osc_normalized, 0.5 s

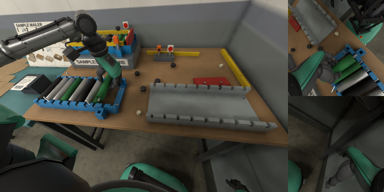R 224 -289 603, 0 0 -100, 100 0 0, 96, tips 15 -12 123, 21 106 124, 4 106 125, -13 107 122, -28 104 102. L 372 335 946, -11 53 -84, -20 81 54, 26, tips 16 -29 124, 21 -70 125, 4 -70 125, -13 -69 122, -28 -67 109. Base. Head 24 42. Camera 148 34 1249, 56 30 -77, 40 -91 -7

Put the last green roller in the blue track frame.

[0.000, 0.000, 0.000, 0.000, 0.000, 0.000, -1.00, 0.000, 0.000, 0.000, 0.000, 0.000, 0.000, 0.000, 0.000, 0.000, 0.000, 0.000, 0.000, 0.000, 0.000, 0.000, -0.002, -0.002, -0.082, 0.000, 0.000, 0.000, 0.77, 0.000, 0.000, 0.000, 0.000, 0.000, 0.000, 0.000, 0.000, 0.000, 0.000, 0.000, 0.000, 0.000, 0.000, 0.000, 0.000, 0.000, 0.000, 0.000, 0.000]
